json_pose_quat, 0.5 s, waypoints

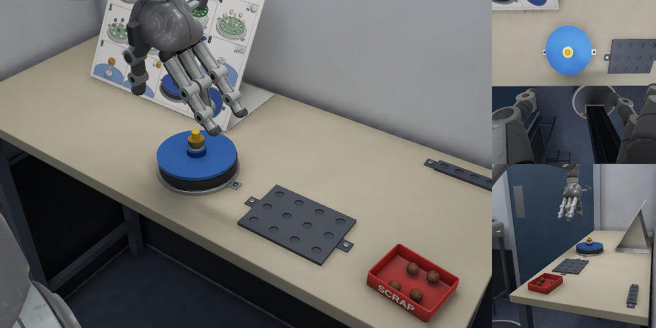R 550 266 207, 1 1 -100, -5 -100 -1, 130, tips 0 -77 176, 30 124 158, 0 76 178, -30 122 160. Camera -36 -309 701, 64 46 -61, 58 -81 0
{"arm": {"position": [0.550, 0.266, 0.207], "rotation": [0.003, -1.000, 0.027, -0.005], "gripper": 0.130, "thumb": [0.000, -0.077, 0.176], "index": [0.030, 0.124, 0.158], "middle": [0.000, 0.076, 0.178], "ring": [-0.030, 0.122, 0.160]}}

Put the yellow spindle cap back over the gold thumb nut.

{"arm": {"position": [0.523, 0.259, 0.235], "rotation": [-0.001, -1.000, 0.027, 0.001], "gripper": 0.152, "thumb": [0.000, -0.093, 0.176], "middle": [0.000, 0.091, 0.178], "ring": [-0.030, 0.126, 0.156]}}
